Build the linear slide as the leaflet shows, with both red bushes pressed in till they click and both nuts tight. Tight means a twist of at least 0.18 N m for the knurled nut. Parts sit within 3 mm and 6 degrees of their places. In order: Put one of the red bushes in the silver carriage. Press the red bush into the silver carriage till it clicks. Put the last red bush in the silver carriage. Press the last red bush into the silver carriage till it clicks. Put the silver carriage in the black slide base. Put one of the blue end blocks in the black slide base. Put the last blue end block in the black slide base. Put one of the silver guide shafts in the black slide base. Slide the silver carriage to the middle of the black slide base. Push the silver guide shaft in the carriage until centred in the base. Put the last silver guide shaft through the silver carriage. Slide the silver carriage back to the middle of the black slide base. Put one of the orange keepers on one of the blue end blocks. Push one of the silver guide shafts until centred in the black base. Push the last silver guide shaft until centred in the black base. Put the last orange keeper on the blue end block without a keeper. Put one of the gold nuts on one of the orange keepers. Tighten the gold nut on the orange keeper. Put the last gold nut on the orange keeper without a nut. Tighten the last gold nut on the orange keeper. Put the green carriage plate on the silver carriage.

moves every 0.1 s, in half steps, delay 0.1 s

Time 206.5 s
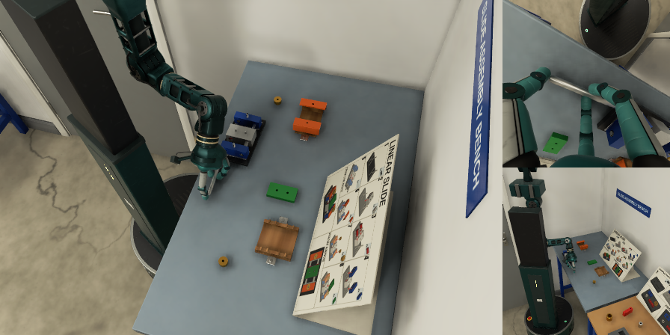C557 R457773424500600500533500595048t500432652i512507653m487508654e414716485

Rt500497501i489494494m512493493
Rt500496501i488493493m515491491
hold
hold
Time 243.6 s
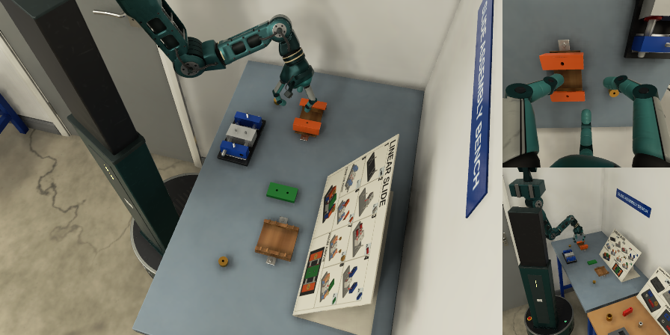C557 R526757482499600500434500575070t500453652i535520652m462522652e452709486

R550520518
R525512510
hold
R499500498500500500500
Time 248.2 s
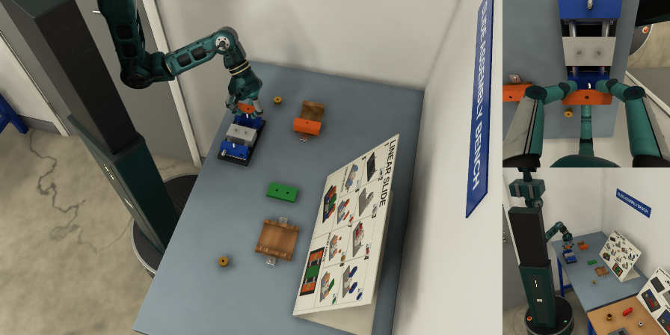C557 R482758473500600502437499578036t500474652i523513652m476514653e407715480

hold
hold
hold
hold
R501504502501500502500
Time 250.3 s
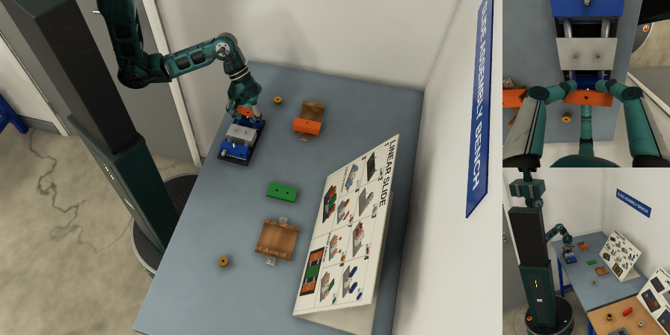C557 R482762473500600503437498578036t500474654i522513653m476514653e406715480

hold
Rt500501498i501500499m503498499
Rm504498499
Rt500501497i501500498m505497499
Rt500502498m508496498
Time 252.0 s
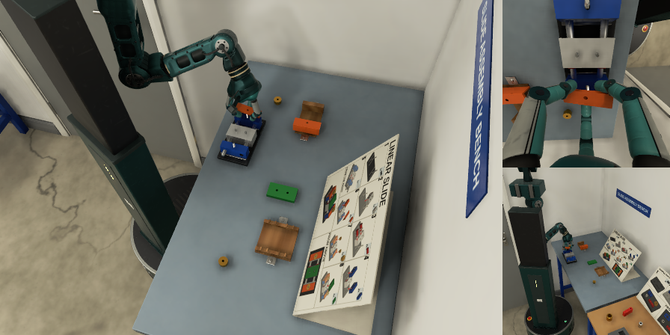C557 R482759473500600503437498578034t500474654i521512653m477513652e407716480

hold
hold
R497502500497504487500
R494504502494508471500
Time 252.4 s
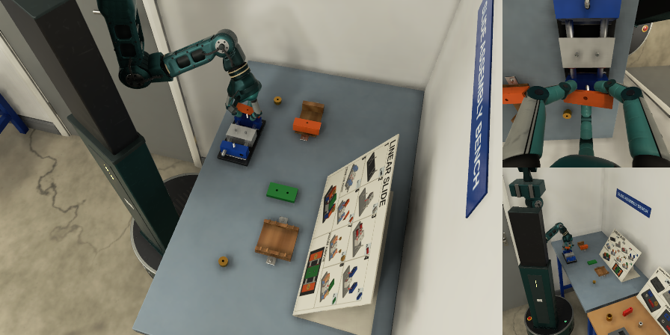C557 R483759473501600503437498578034t500474654i520512653m477513652e405715480

R493504504491508465500
R493504504494506471500
R497506503498504483500
R500510500
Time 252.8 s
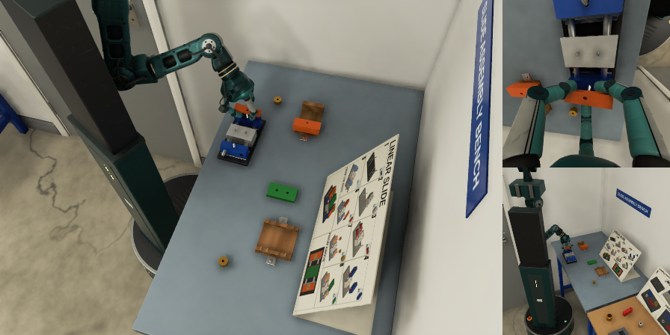C557 R482760474522598498442515580034t500474654i520512653m478513652e395713476

R502510499
R502510499
R499508498
R497506497t500502498i504502500m500500502
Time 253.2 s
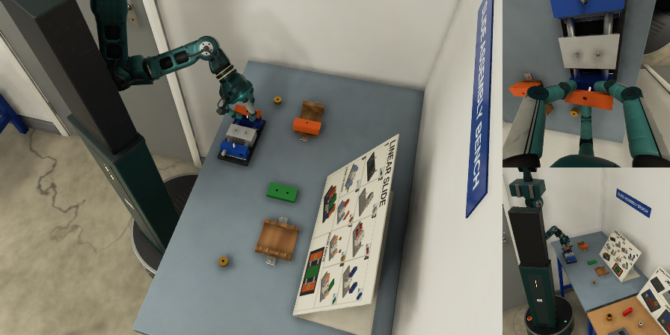C557 R482762474523597498443515581033t500474654i520511652m478513651e394713476

R499506498t500503497i506503500m500500503
Rt500503496m501499503
R501502502t500503497i501501500m504498501
R500500503t500502499i498499500m507496498
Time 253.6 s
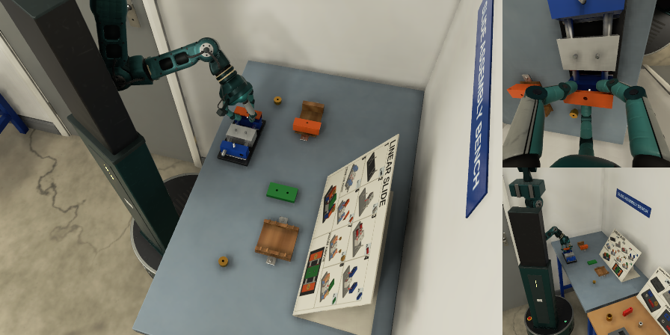C557 R482763473523597498443515581038t500475651i524514652m475514655e394713476

Rt500501502i496497501m508495496
Rt500498503i498499500m502499497
R500502500t500498504m500500497
R502504499t500499503
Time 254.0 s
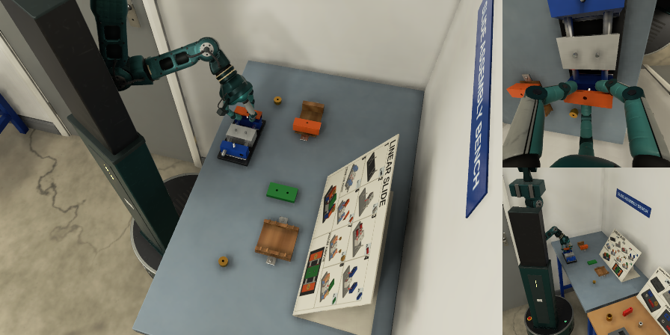C557 R482763474523597498443515581036t500474653i522513653m476514654e394713476

Rm502499497
Rt500502499i502501500m504498497
Rt500503496i503502501m506496497
hold
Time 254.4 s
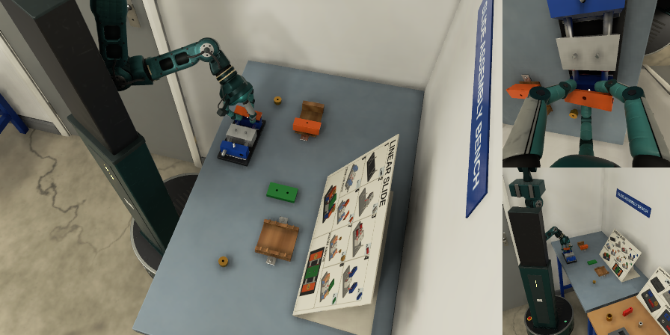C557 R482763474523597498443515581036t500474655i521512652m476514651e394713476

hold
Rt500501500i501500501m502499502
Ri501501502m504498503
Rt500502501m507496502
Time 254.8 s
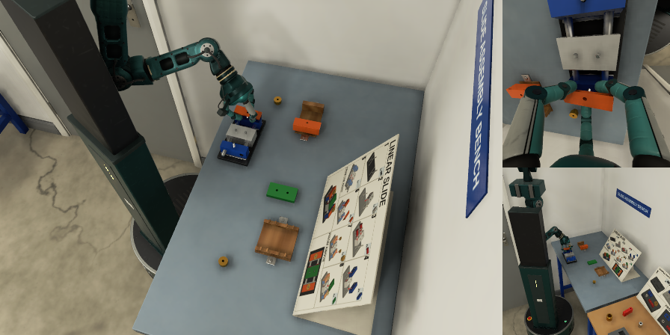C557 R482763474523597498443515581036t500474652i521512652m476514652e394713476

R500500500i502501503
R500496500t500504500i503502503m509495498
R500490500t500504498m509495495
R500486500
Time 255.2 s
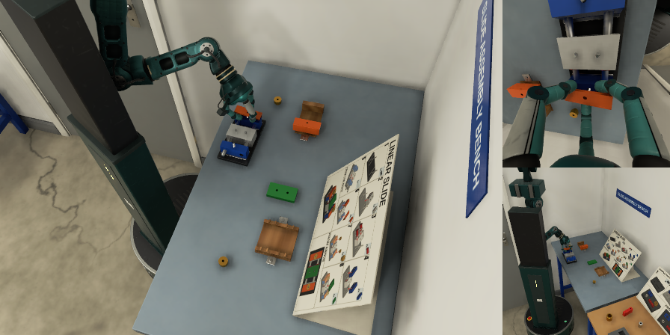C557 R482762474523597498443515581036t500474654i522513654m477513655e394713476

R500484500t500500498i499499497m500500497
Rt500501498i500500497m499501497
Ri501501497
Rt500503499i500500498m501499497
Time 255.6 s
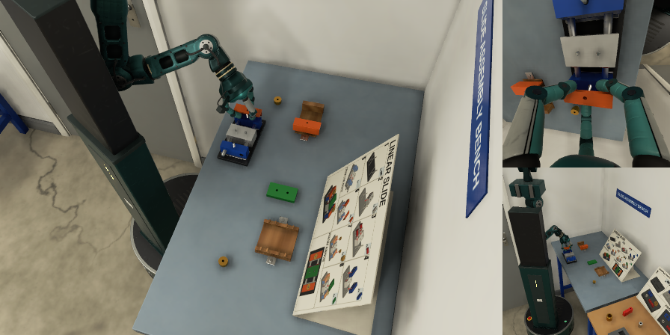C557 R482760474523597498443515581037t500474652i523513653m476514652e395713476

Ri499499500m504498498
R500498500t500502501m506497499
hold
hold
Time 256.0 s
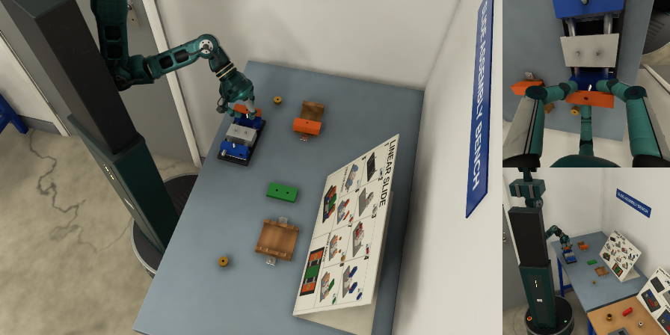C557 R482760474523597498443515581036t500475652i523513652m476514651e395713476

hold
R500500500500500497500t500499500m502499501
Rt500499499i498499500m503498501
Ri497498500m505497501
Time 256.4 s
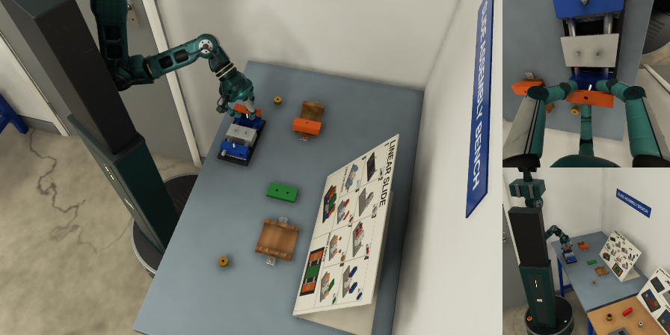C557 R482760474524597498443515581037t500474653i523513652m476514653e394713476

Ri496498500m506496500
R500500500500502500500m507496498
Rt500501500i497498499m508495496
hold
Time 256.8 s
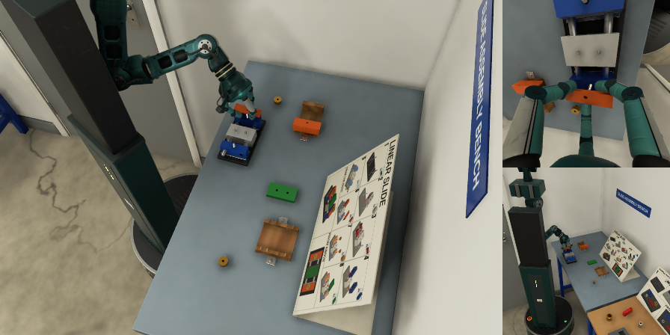C557 R482760474524597498444516581035t500473652i521512653m477513654e394713476

hold
hold
R499490498
R499482498
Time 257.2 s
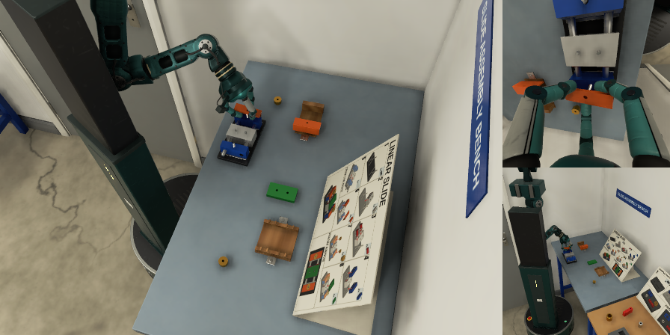C557 R482760474524597498444516581034t500473652i521512653m478513653e394713476

hold
R500494500t500502500i503502500m500500498
Rt500503500i505503500
Rt500504500i506504500m501499497
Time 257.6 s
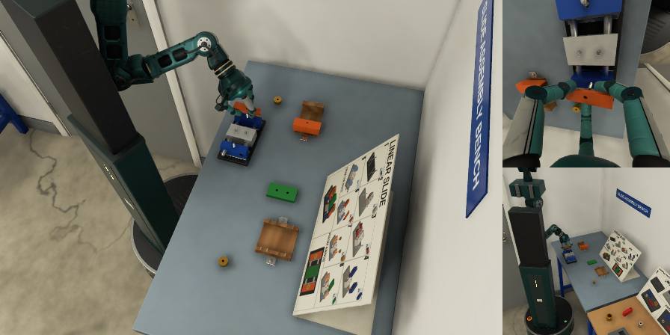C557 R482757474524597498444516581035t500474653i521512652m477513653e394713476

R501500502t500504500m503498497
R504500502i499500500m505497498 B499500500
R505500503t500502499i497498500m506496499 B497500500
R507500508 B495500500
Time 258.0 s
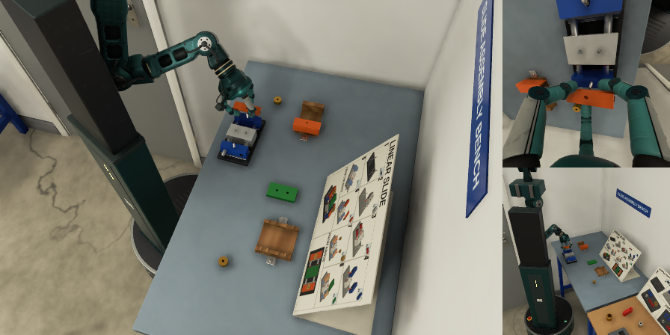C557 R482757474524597498444516581037t500476653i525515652m477514651e395713476

R509500511 B493500500
R513500512 B490500500
R515500514 B488500500
R517498517 B487500500
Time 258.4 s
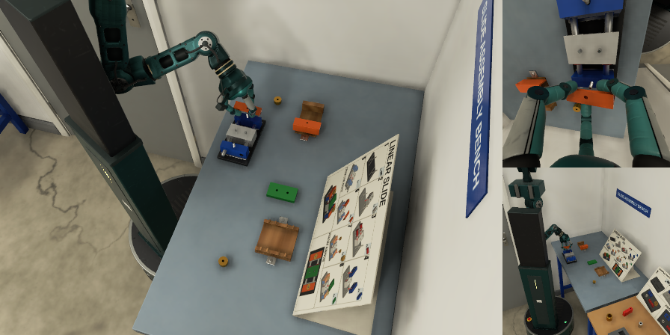C557 R482758474524597498444516581036t500475653i524514653m477513652e395714473

R519498518 B486500500
R521500521 B485500500
R522500523 B484500500
R524500524 B484500500
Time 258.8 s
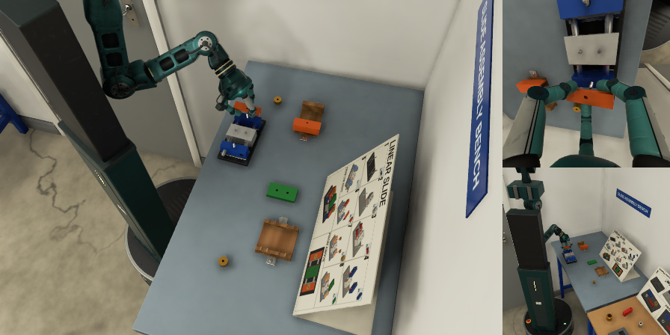C557 R482758474524597498444516581036t500475653i523514653m477513652e397715469

R525498523 B483500500
R524498522 B483500500
R521500521 B484500499
R520500520 B485500499
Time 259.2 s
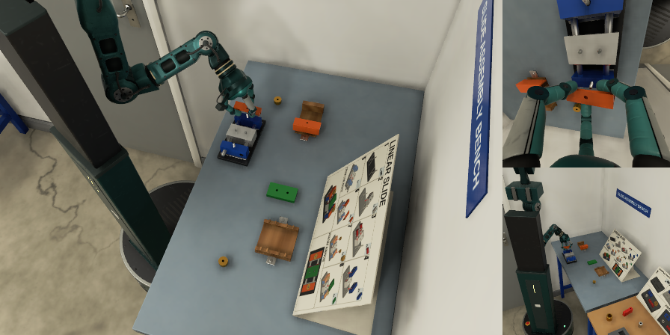C557 R482757474524597498444516581036t500475653i523514653m477513652e398716466

R520500520 B486500500
R519500518 B487500500
R517500517 B489500500
R515500514 B491500500
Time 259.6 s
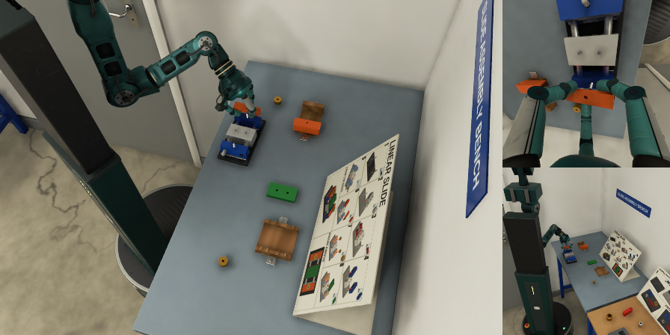C557 R482758473524597498444516581036t500475653i523514653m477513652e399716463

R509500511 B493500500
R507500508 B495500500
R504498505 B497500500
hold
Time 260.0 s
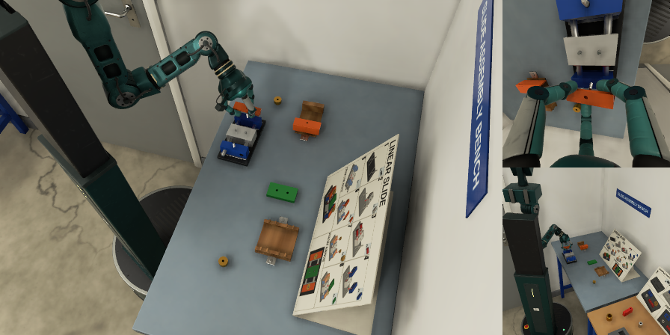C557 R482758473524597498444516581036t500475653i523514653m477513652e399716463

R501500502
hold
hold
hold
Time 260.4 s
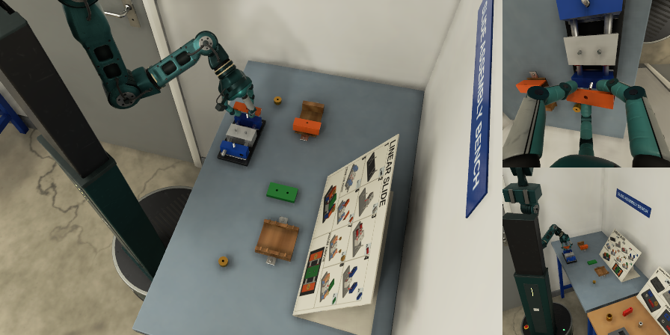C557 R482758474524597498444516581036t500475653i523514653m477513652e399716463

R498502501500502494500
R498506501498506489500
R496508501497506487500
R496508501497506487500
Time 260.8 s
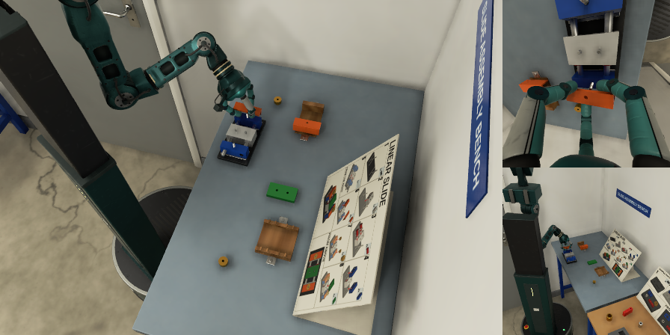C557 R482759474530595496448520583036t500475653i523514653m477513652e397716462

R497510503498506486500
R498510501498508486500
hold
hold
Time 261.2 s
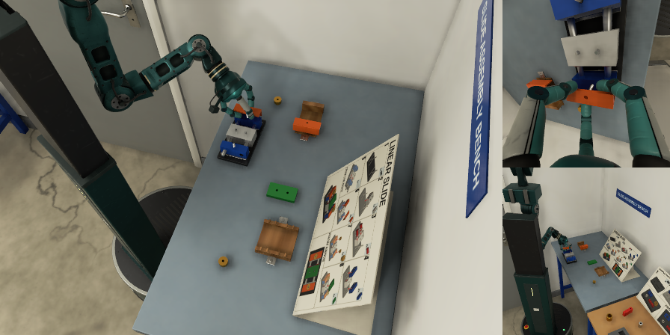C557 R482760474538592493453525585036t500475653i523514653m477513652e395716460

R500500500
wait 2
R498502501
R498506501
R498510501
R500508500
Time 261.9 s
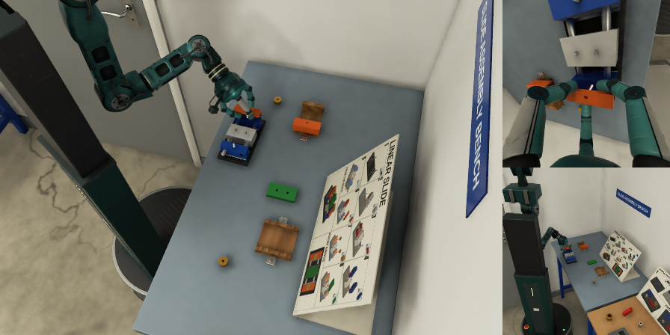C557 R482761474538592493453525585036t500475653i523514653m477513652e395716460

R499506498
hold
hold
Rt500499499i498499500m502499500
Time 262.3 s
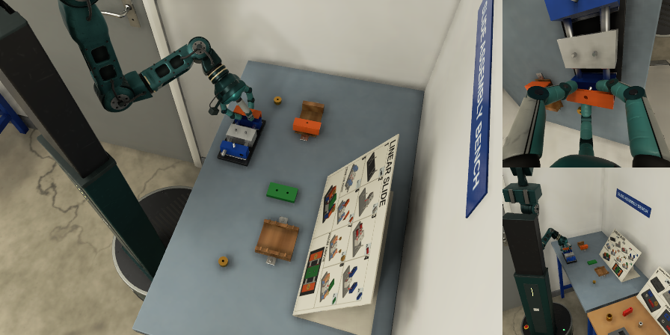C557 R482762474538592493453525585036t500475653i523513652m477513652e395716460

Ri497498500
Rm504498500
Rt500500499i497498500m505497500
Rm507496499
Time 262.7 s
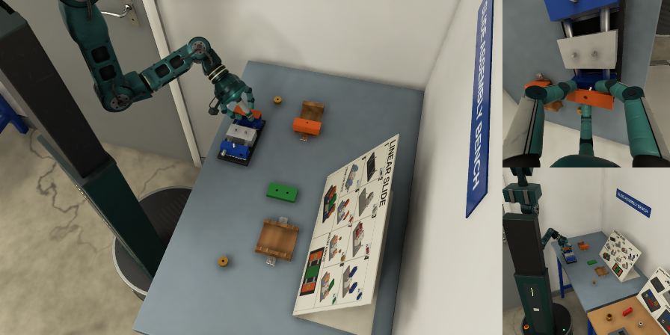C557 R482762474538592493453525585034t500474652i521512653m477513653e395716460

R500500500498498501500t500501500i499500500
R502500499501498504500i501500499m505497497
R502500499502500506500t500500501i502501499m504498496
R502500499502502509500i502501499m502499497
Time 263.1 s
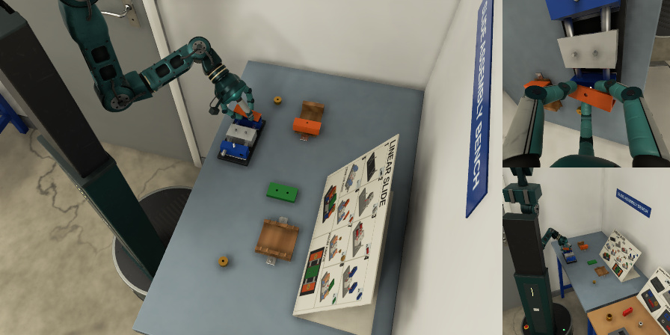C557 R482762474536593494452524584033t500475652i521512653m479512653e395716460

R500502497502500509500i502501499m501500497
R500502497504500507500m500500498
R502500499502500506500i499499501m499501502
R500500500501500504500m500500503
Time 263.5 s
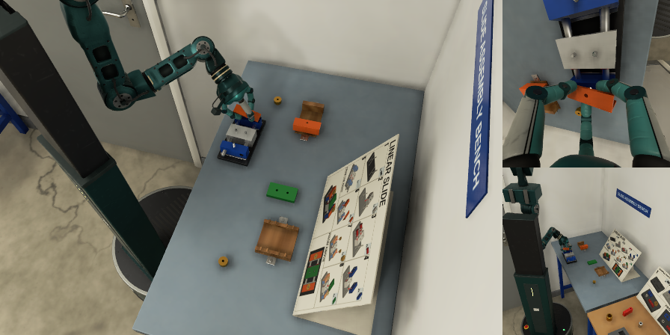C557 R482762474531595496451520585035t500474652i523514652m478512650e397716461

R500500500500500497500m503499503
Rm503498502
hold
Ri499499499m503498499
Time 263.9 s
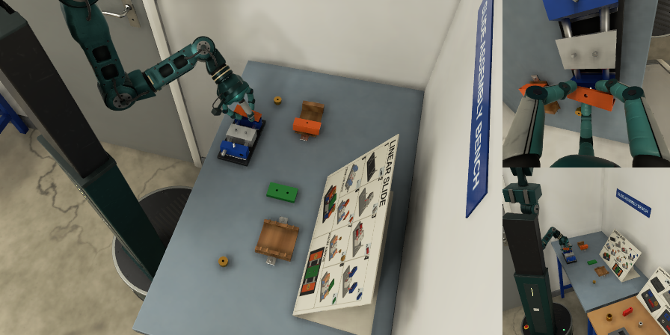C557 R482762474532595496451520585035t500474652i522513653m478513655e396716461

Rm503498497
Ri498499498m499501497
R499500498498500501500m497502497
R497500500498502501500m497502497
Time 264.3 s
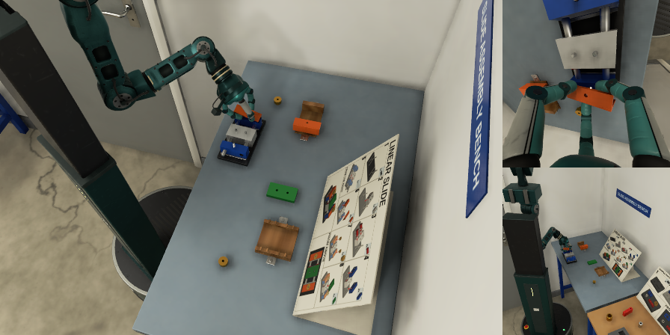C557 R482762474532595496451520585035t500474652i522512652m477513653e396716461

R500500500500502503500m499501498
R502500499501500504500i501500501m501499500
R502500499m502499501
R501500502499500498500i501501501m502499502
